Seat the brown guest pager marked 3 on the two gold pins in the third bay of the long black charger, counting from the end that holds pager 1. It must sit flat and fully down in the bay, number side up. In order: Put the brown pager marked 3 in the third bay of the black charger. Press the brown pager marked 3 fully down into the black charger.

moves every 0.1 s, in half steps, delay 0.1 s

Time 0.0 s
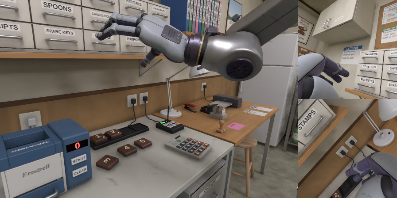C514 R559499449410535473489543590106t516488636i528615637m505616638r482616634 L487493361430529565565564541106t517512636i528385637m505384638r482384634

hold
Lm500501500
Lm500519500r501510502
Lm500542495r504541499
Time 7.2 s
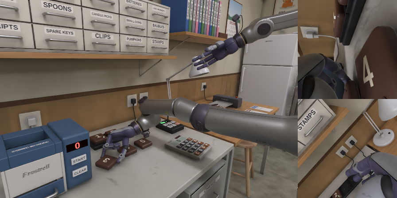C514 R559499449410535473490543590106t516488636i528615637m505616638r482616634 L460603416470567432594510468035t515489637i526407638m506468586r489472576

L503470510500502500500t506469495m500501495r500500495
L505458513500508500500
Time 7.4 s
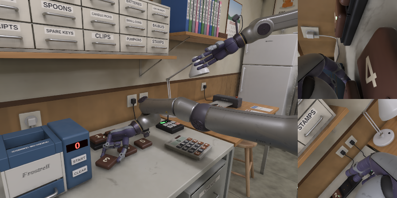C514 R559499449410535473490543590106t516488636i528615637m505616638r482616634 L460601416469567432594510468034t515489637i526407638m505469583r489472573

L507458515500514500500m500500497
L508464520500524500500
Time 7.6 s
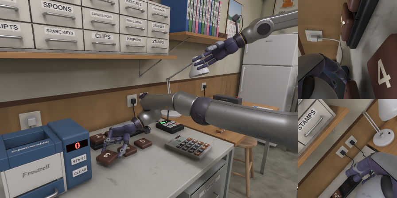C514 R559499449410535473489543590106t516488636i528615637m506616638r482616634 L461597418467567433593510464034t516489637i526407638m505469581r489472571

L510470524498530499500
L511476525500534500500
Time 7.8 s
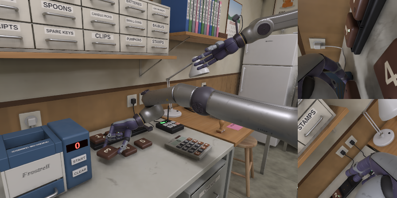C514 R559499449410535473489543590106t516488636i528615637m505616638r482616634 L462593421460566437589510455034t516489637i526407638m505469579r489472570

L513482527500538500500
L513486527500538500500
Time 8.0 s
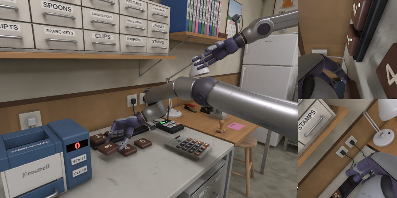C514 R559499449410535473489543590106t516488636i528615637m506616638r482616634 L463591424452566442582510443034t516489637i526407638m506469579r489472570

L513488527503538500500
L513492527503538500500
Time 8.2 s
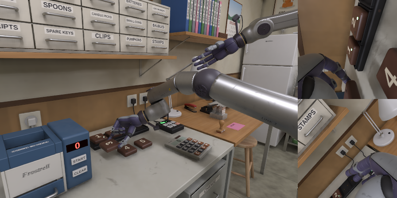C514 R559499449410535473489543590106t516488636i528615637m505616638r482616634 L464590427444566450573510432034t516489637i526407638m505469579r489472570

L513494527503538502500
L511496525503536502500
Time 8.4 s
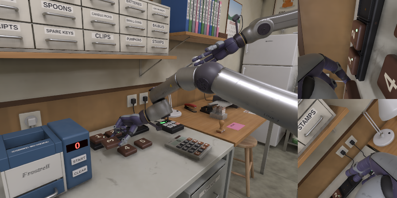C514 R559499449410535473489543590106t516488636i528615637m505616638r482616634 L465589430437566459562511423034t516489637i526407638m505469579r489472570

L511496525503536502500
L510498524502536501500
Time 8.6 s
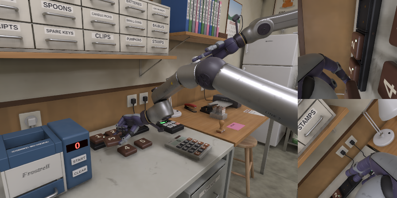C514 R559499449410535473489543590106t516488636i528615637m506616638r482616634 L466588433431565469551513415034t516489637i526407638m506469579r489472570

L513500524502538501500
L510500524503538502500
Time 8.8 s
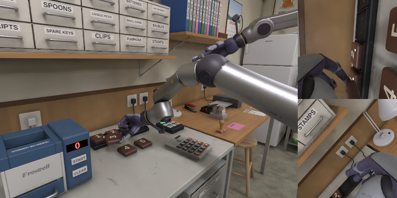C514 R559499449410535473489543590106t516488636i528615637m505616638r482616634 L467588437427565479539513409034t516489637i526407638m506469579r489472570

L510502524503536500500
L508500523501534498500
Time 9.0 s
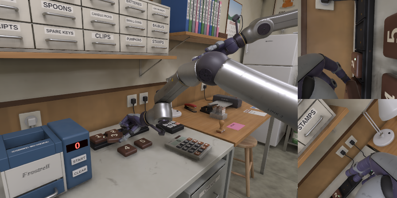C514 R559499449410535473489543590106t516488636i528615637m506616638r482616634 L468588440424565490525514404034t516489637i526407638m506469579r489472570

L507498522501532498500
L507498522501528498500
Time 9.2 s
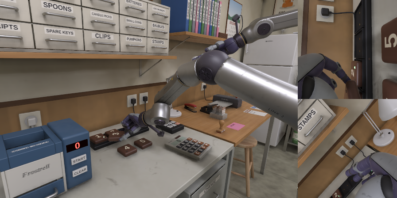C514 R559499449410535473489543590106t516488636i528615637m505616638r482616634 L469588442424565499513514402034t516489637i526407638m506469579r489472570

L507498522500526500500
L508500523498526499500
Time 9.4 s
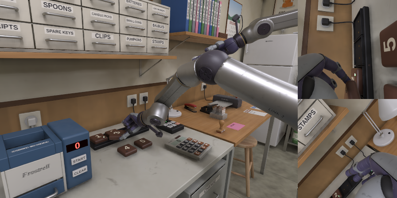C514 R559499449410535473490543590106t516488636i528615637m505616638r482616634 L470588445425566507503514401034t516489637i526407638m506469579r489472570

L509500521498524499500
L508500520498522499500
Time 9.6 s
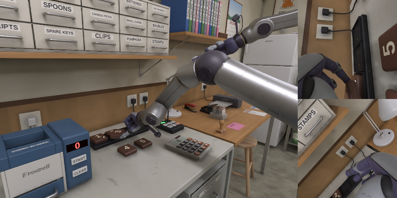C514 R559499449410535473490543590106t516488636i528615637m506616638r482616634 L470588447426566513494513401034t516489637i526407638m506469579r489472570

L505500521498520499500
L505500521500518500500
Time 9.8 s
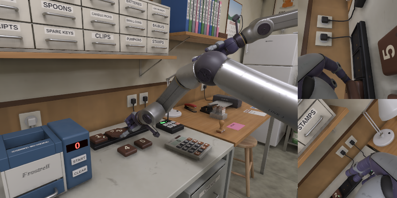C514 R559499449410535473490543590106t516488636i528615637m505616638r482616634 L471588450428567518486512402034t516489637i526407638m506469579r489472570

L506498519500518500500
L506498519499520502500
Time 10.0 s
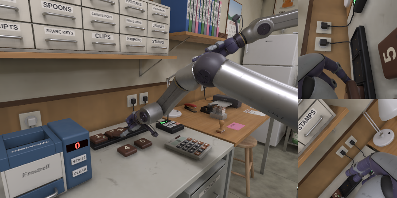C514 R559499449410535473490543590106t516488636i528615637m506616638r482616634 L472588452429567522480512403034t516489637i526407638m506469579r489472570

L508500520499518502500
L508502520500518500500
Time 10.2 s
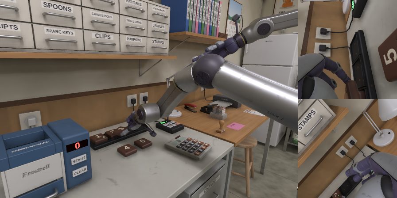C514 R559499449410535473490543590106t516488636i528615637m505616638r482616634 L472588454431567527473511404034t516489637i526407638m506469579r489472570

L506500519500518500500
L506502516502518501500
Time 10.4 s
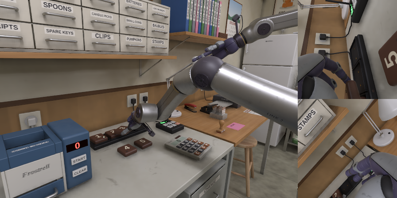C514 R559499449410535473490543590106t516488636i528615637m505616638r482616634 L473588456432567531468510406034t516489637i526407638m505469579r489472570

L507502517503520500500
L506502516503520500500
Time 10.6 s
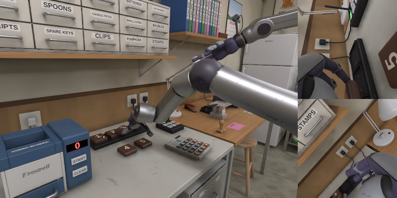C514 R559499449410535473490543590106t516488636i528615637m505616638r482616634 L474589459434567535461510408034t516489637i526407638m506469579r489472570

L507502517502520501500
L509502519502520501500
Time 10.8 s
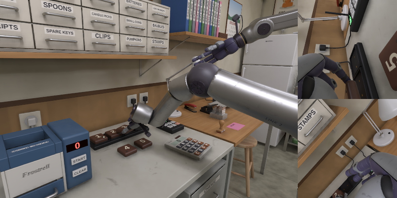C514 R559499449410535473490543590106t516488636i528615637m506616638r482616634 L474589461437566540455511411034t516489637i526407638m506469579r489472570

L506502516502520501500
L506502519503520500500
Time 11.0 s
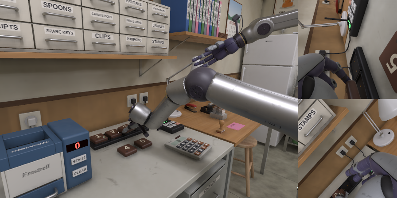C514 R559499449410535473490543590106t516488636i528615637m505616638r482616634 L475589463439566544449511415034t516489637i526407638m506469579r489472570

L506504519501518498500
L507506522498516499500
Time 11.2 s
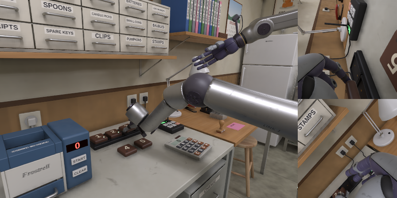C514 R559499449410535473490543590106t516488636i528615637m505616638r482616634 L476589465443566549443511419034t516489637i526407638m506469579r489472570

L507508527498512499500
L510510531498510499500
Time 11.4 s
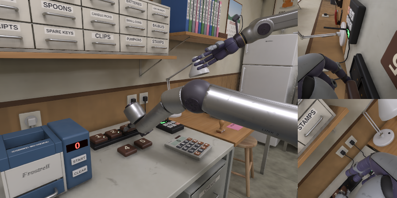C514 R559499449410535473490543590106t516488636i528615637m506616638r482616634 L476590468446566551439510422034t516489637i526407638m505469579r489472570

L511508533
L508506523
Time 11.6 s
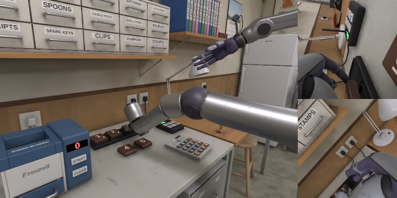C514 R559499449410535473490543590106t516488636i528615637m505616638r482616634 L478591472447567552437510423034t516489637i526407638m506469579r489472570

L505502511502502501500
hold
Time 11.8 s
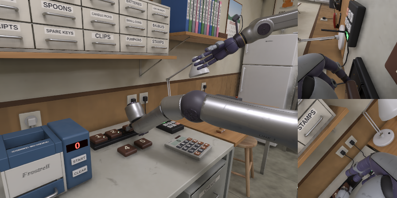C514 R559499449410535473490543590106t516488636i528615637m506616638r482616634 L478591474448567553436510424034t516489637i526407638m505469579r489472570

hold
hold
L498502499
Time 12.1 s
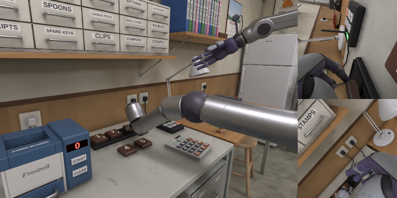C514 R559499449410535473490543590106t516488636i528615637m506616638r482616634 L478591474448566553436510424034t516489637i526407638m506469579r489472570

L497504498
L494506498
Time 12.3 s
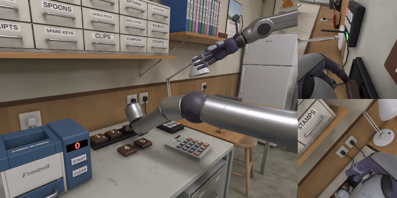C514 R559499449410535473490543590106t516488636i528615637m506616638r482616634 L478592474448566553436510424034t516489637i526407638m505469579r489472570

L494506498
L497508498t506469495m500499499
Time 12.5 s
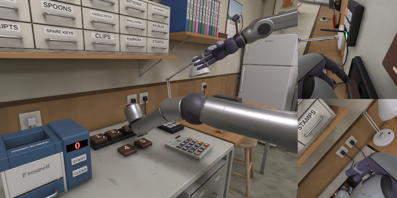C514 R559499449410535473490543590106t516488636i528615637m506616638r482616634 L478592473448566553436510424034t516489637i526407638m505469579r489472570

L498506499
L500508500
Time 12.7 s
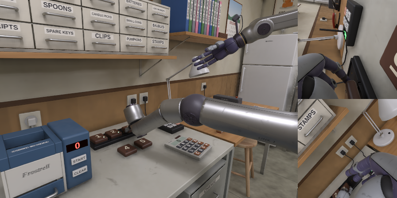C514 R559499449410535473490543590106t516488636i528615637m505616638r482616634 L477593473448566553436510424035t517489637i526407638m506468579r489472570

L500508500
L500510500
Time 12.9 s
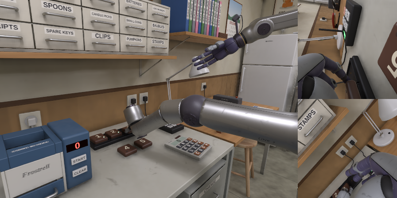C514 R559499449410535473490543590106t516488636i528615637m506616638r482616634 L477594473448566553436510424035t518489637i526407638m505468578r489472570

L500510500
hold
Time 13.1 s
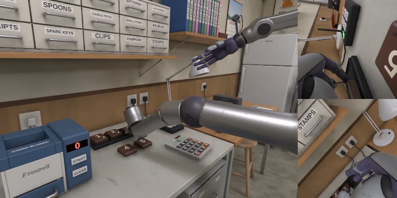C514 R559499449410535473490543590106t516488636i528615637m506616638r482616634 L477595473448566553436510424035t518489637i526407638m506468578r489472570

L500504500
hold
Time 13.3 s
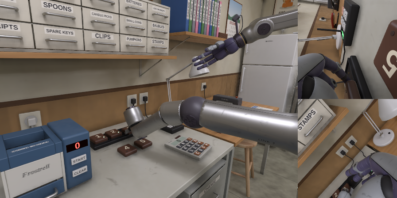C514 R559499449410535473490543590106t516488636i528615637m505616638r482616634 L477595473447566553436510424035t517489637i526407638m506468578r489472570

hold
L500500500
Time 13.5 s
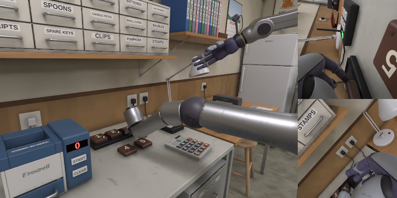C514 R559499449410535473490543590106t516488636i528615637m506616638r482616634 L477596473447566553436510424035t517489637i526407638m506468578r489472570

hold
hold
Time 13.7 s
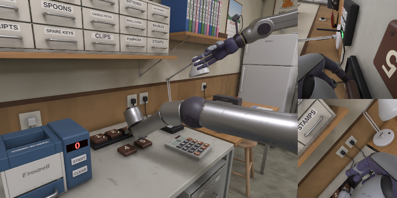C514 R559499449410535473490543590106t516488636i528615637m506616638r482616634 L477596473447566553436510424035t517489637i526407638m505468578r489472570

hold
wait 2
Lt502481498i498519498
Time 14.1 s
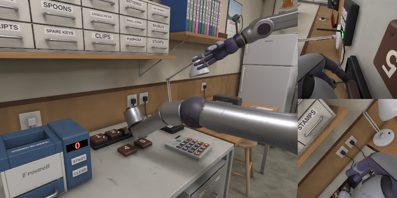C514 R559499449410535473490543590106t516488636i528615637m506616638r482616634 L477596473447566553436510424035t517489637i526407638m506468578r489472570

Lt501497500i500503500
Lt500501500i500499500
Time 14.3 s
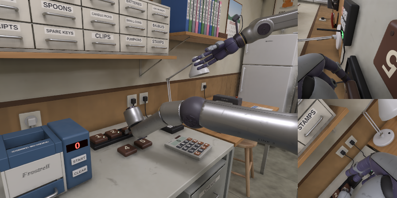C514 R559499449410535473490543590106t516488636i528615637m505616638r482616634 L477596473447566553436510424035t516489637i526407638m505468578r489472570

Lt500501500i500499500
Lt501502500i500499500
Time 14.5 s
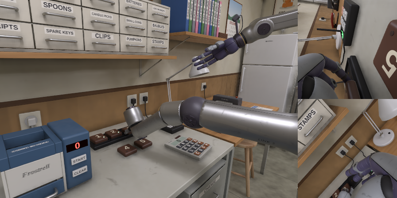C514 R559499449410535473490543590106t516488636i528615637m505616638r482616634 L477596473448566553436510424038t516491637i526405638m506468578r489472570

Lt501502500i500498500
Lt501508500i501493500m500499506r500500505
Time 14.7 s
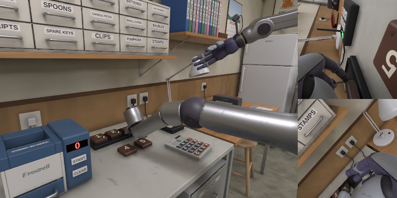C514 R559499449410535473490543590106t516488636i528615637m505616638r482616634 L477596473448566553436510424039t516492637i527405638m506468578r489472570

Lt500512500i501488500m500498512r500499510
Li501491500m500498513r500499510
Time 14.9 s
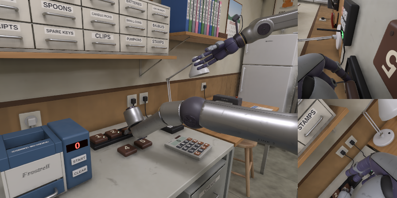C514 R559499449410535473490543590106t516488636i528615637m505616638r482616634 L477596473448566553436510424046t517496637i527400638m505467582r489472573

Lm500497512r500498510
Lm500498508r500498508
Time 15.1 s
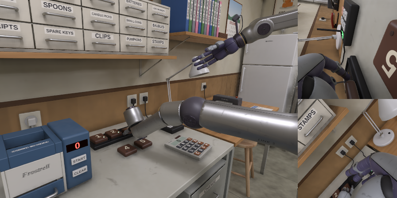C514 R559499449410535473490543590106t516488636i528615637m506616638r482616634 L477596473448566553436510424057t517503637i528393638m506466591r489471581

Lm500498505
L504498498i500501500r500499503
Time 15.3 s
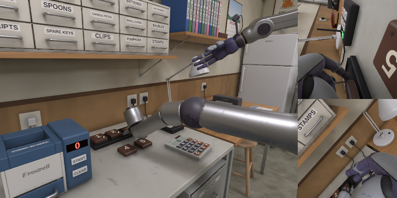C514 R559499449410535473490543590106t516488636i528615637m505616638r482616634 L477596473448566553436510424059t516504637i528393638m506464597r489470586

L513496489501498498500
L520494485501496498500m500500501
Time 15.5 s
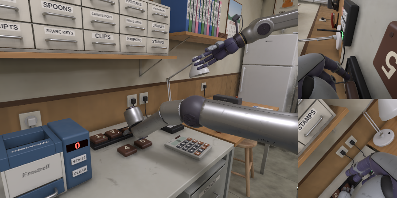C514 R559499449410535473490543590106t516488636i528615637m506616638r482616634 L478595473448566553436511424059t516504637i528394638m505464598r489469587

L530494485501496498500
L538496495501496498500
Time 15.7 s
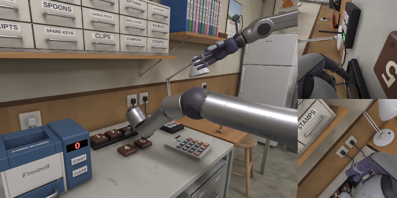C514 R559499449410535473489543590106t516488636i528615637m505616638r482616634 L480595471447566553437511423059t516504637i528394638m505464598r489469588

L539496511501496498500
L536498526501496498500
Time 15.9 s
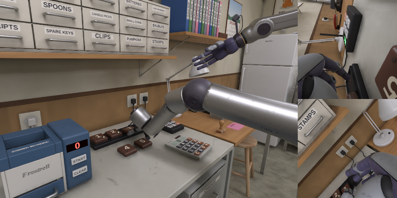C514 R559499449410535473489543590106t516488636i528615637m506616638r482616634 L485595471447566553438512422059t516504637i528394638m505464599r489469588

L531498529500496500500
L523502529500496500500
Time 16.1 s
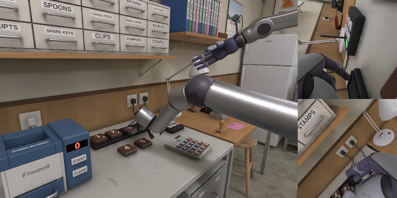C514 R559499449410535473490543590106t516488636i528615637m506616638r482616634 L488594474447566553439513422059t516504637i528394638m506464599r489469588

L515502528
L503502524
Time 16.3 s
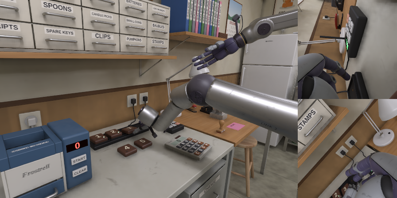C514 R559499449410535473490543590106t516488636i528615637m505616638r482616634 L491595477446566552440513421059t516504637i528394638m505464599r489469588

L493502520
L488502516
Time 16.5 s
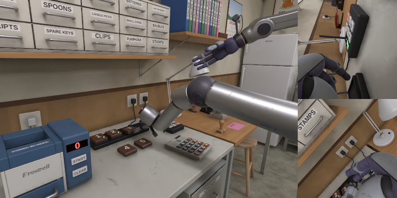C514 R559499449410535473490543590106t516488636i528615637m505616638r482616634 L491595480446567552440513421059t516504637i528394638m506464599r489469588

L488500513
L488500513
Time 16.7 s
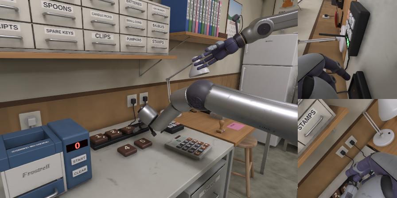C514 R559499449410535473490543590106t516488636i528615637m505616638r482616634 L489595481446567552440513421059t517504637i528394638m506464599r489469588

L488502513
L488502513
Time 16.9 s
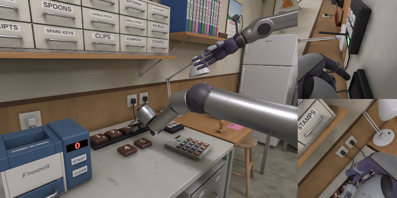C514 R559499449410535473490543590106t516488636i528615637m506616638r482616634 L488595483446566552440513421059t517504637i528394638m505464599r489469588

L489502512
L490502510
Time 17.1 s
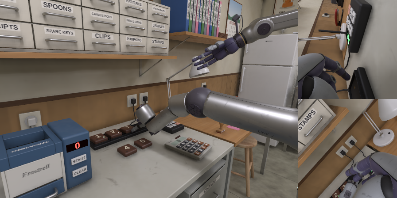C514 R559499449410535473490543590106t516488636i528615637m506616638r482616634 L487595484446566552440513421059t517504637i528394638m505464599r489469588

L490502510
L490500507500500500500
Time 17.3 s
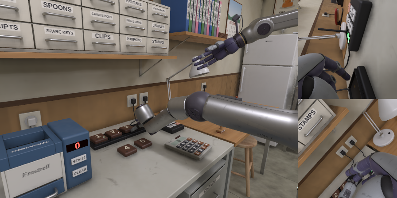C514 R559499449410535473490543590106t516488636i528615637m505616638r482616634 L486595485446566552440513421059t517504637i528394638m505464599r489469588

hold
hold
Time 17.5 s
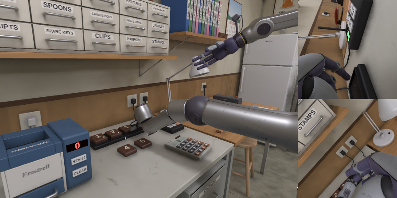C514 R559499449410535473490543590106t516488636i528615637m505616638r482616634 L485595486446566552441513421059t517504637i528394638m505464599r489469588

hold
L509492491498504499500t499501500i500499500
